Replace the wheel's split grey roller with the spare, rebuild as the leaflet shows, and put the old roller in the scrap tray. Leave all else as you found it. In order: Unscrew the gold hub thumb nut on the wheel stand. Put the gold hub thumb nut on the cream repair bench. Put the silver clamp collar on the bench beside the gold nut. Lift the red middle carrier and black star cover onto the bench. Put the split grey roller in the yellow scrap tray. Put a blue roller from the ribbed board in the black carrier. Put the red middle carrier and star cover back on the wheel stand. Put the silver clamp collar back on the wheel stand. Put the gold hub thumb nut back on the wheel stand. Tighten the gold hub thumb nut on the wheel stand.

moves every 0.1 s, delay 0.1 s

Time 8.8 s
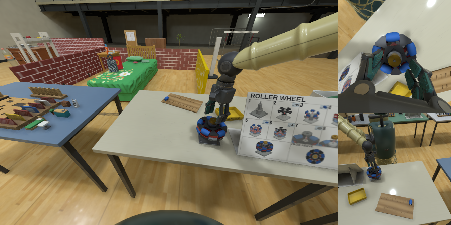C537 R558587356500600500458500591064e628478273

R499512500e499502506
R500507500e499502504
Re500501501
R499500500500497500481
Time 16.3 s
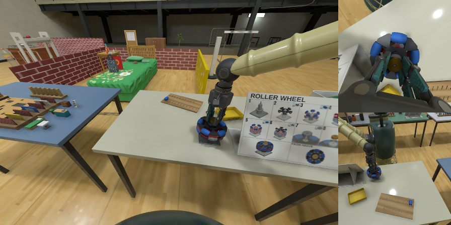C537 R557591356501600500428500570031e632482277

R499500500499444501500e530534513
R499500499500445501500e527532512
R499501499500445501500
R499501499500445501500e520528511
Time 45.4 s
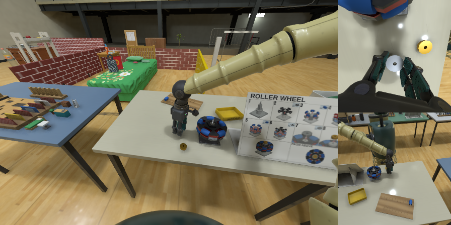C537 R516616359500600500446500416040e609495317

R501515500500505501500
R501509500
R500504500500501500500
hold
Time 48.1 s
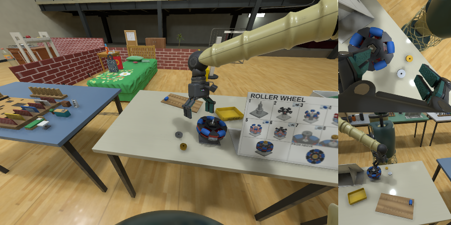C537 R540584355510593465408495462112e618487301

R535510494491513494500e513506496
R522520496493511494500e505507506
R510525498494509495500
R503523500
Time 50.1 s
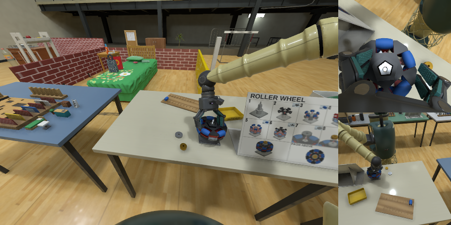C537 R554602353510587451402501482108e621493306

R500502499
hold
hold
R501492499e507502496
R501483499
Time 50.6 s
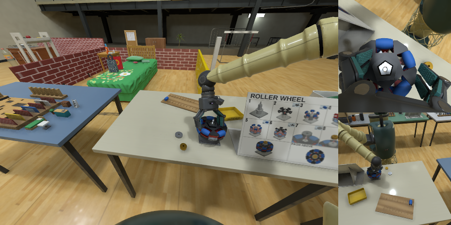C537 R553602353510587451402501482108e621493306

R501475499
R501472499
R500469501
R497467505e496492492
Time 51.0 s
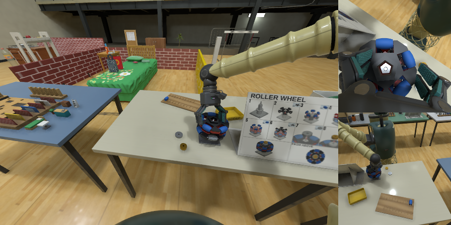C537 R554593353509587451402500482108e623491302

R488473518
R479484531
R472492540
R469496543500500500500e465507534
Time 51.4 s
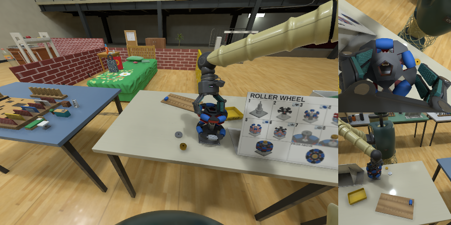C537 R549582360509587451402500482108e617488304

R469503543e466512536
R470512544e465515537
R473523541e467519536
R476533536e471523535
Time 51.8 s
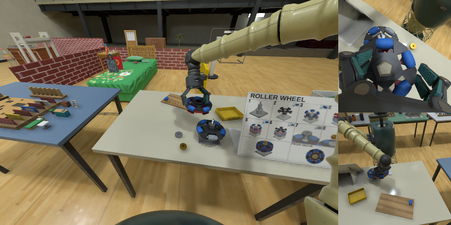C537 R536584379509586450402500482108e601493319

R480540530e475526532
R483544524e479526528
R486546518e483525525
R490544513e487523521
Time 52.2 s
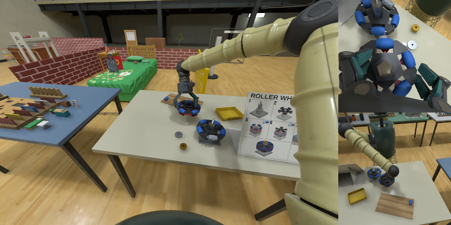C537 R527600392509586450402500482108e589504333

R495535507
R498525502
R500514500
R500508499
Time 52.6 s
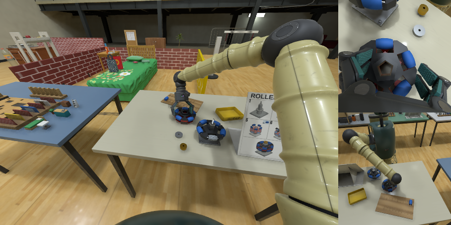C537 R524616396509586450402500482108e585512340

R500503500
hold
hold
R500499500500500500500
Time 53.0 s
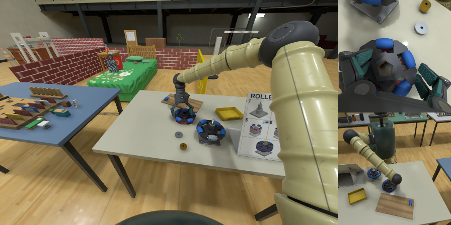C537 R524618396510587451402501482108e584512340

hold
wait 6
R500500500500500500514
hold
hold
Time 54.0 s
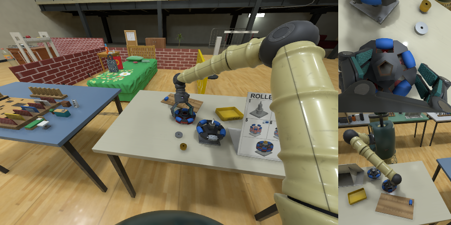C537 R524618396510587451402501482111e584512340

hold
R500497499
R500490498500500501500
R500480496
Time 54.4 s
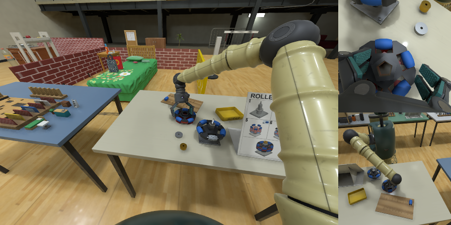C537 R524617396510587451402501482112e584512340

R503468493504502501500
R507460488507504500460e519469471
R514459478509506500460e527465463
R518463471509506500460e531464457
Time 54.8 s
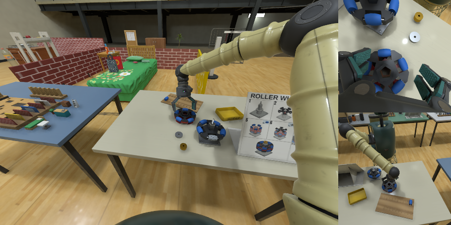C537 R526603392507590457401501486110e589503333

R520464467509505500460e532465453
R520465465509505500473
R522471462509506500500
R524478460509506500500
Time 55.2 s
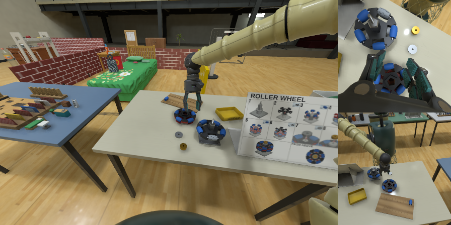C537 R535588377503595470400502495052e603488313

R526487459509505500500e535483447
R527494458509505500500e536488448
R526499456509506500500e533490446
R524501457508506500500e529492447
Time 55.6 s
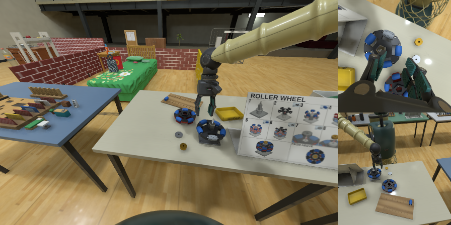C537 R547584359501599484400501504052e618480289

R520506462507505499500e524497456
R516513471506504499500e527507472
R509524485506504500500e524514492
R504530496505503500500e511509505
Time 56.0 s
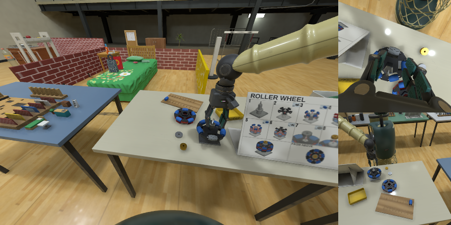C537 R555588345500600495401500511052e631479271

R501525501503502499500e499503508
R499516500e497500507
R499508499501500500500
R500503500
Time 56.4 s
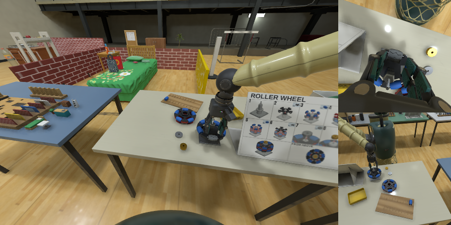C537 R555598345500600499401500514052e633482274

R500500500
hold
R500501500
R501507500
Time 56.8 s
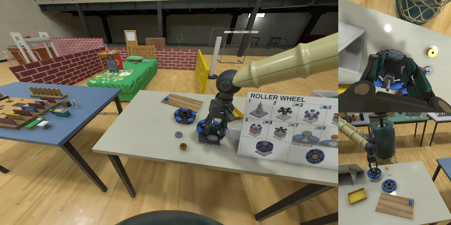C537 R555598345500600500401500514052e633481274

R501512500
R501512500
R500509500
R500506500
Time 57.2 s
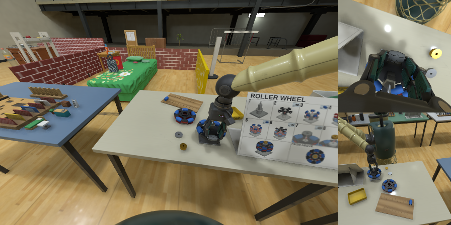C537 R556602345500600500401500514052e632482276

R500503500
R500501500
R500500500500500500474
hold
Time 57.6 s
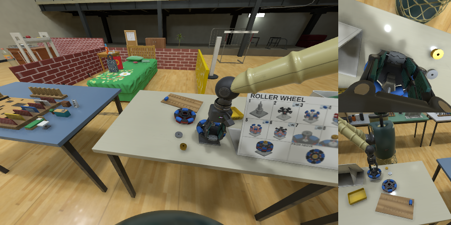C537 R556604345500600500401500513052e631482277

hold
hold
hold
hold
R499492500
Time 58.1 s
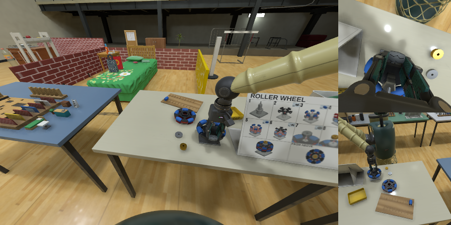C537 R556604345500600500401500514039e632482277

R499482500e505499489
R499470499500504500500e505497483
R499463500500508500500e510500482
R499459501500511500500e519509487
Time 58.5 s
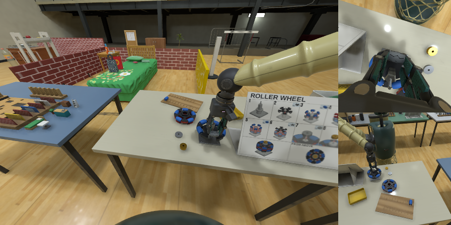C537 R556594345500600500402500517039e633481272

R502462503500512500500e524517494
R509472510499511500500e527524502
R517482519499511500500e528530511
R525491530500513500500e530537519
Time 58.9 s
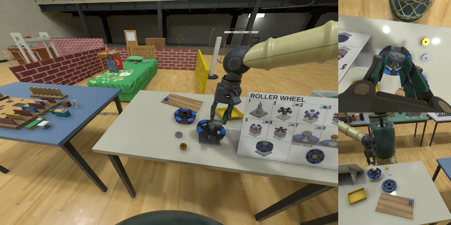C537 R558580348500600500406500533039e642487269

R530496537500515500500e523532519
R532501539500515500500e511520514
R532505539500515499500e503509511
R531512538501516499500e498505513
